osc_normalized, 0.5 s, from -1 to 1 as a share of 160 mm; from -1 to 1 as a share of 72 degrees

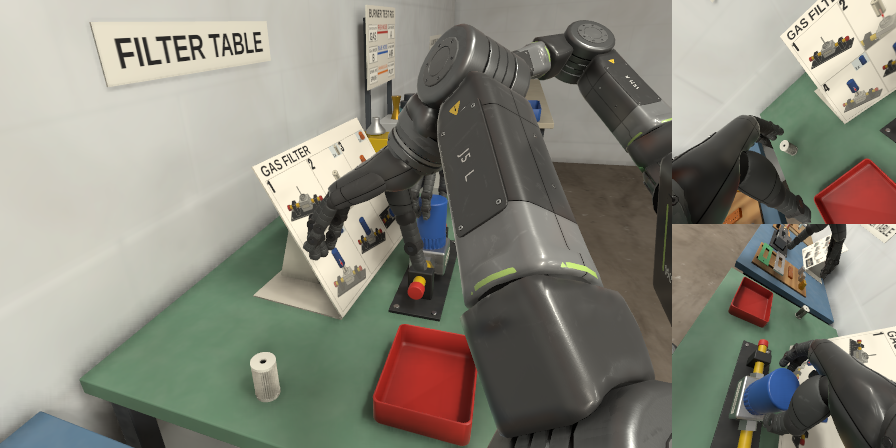R 465 -115 154, -1 0 -100, 28 96 0, 67, tips 15 6 124, 24 88 125, 6 88 126, -10 40 66, -22 39 60. L 479 209 219, 0 0 -100, -100 9 0, 96, tips 15 12 123, 21 -106 124, 4 -106 125, -13 -107 122, -28 -104 102. Base. Camera 337 622 459, 37 -83 -42, -92 -38 -5

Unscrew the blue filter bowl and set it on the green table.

[0.010, -0.013, 0.002, 0.001, 0.001, 0.006, -0.16, 0.001, 0.036, 0.000, 0.000, -0.046, 0.000, -0.001, -0.047, 0.000, 0.000, 0.000, 0.000, 0.000, 0.000, 0.000, 0.000, 0.000, 0.000, 0.000, 0.000, 0.000, -1.00, 0.000, 0.000, 0.000, 0.000, 0.000, 0.000, 0.000, 0.000, 0.000, 0.000, 0.000, 0.000, 0.000, 0.000, 0.000, 0.000, 0.000, 0.000]
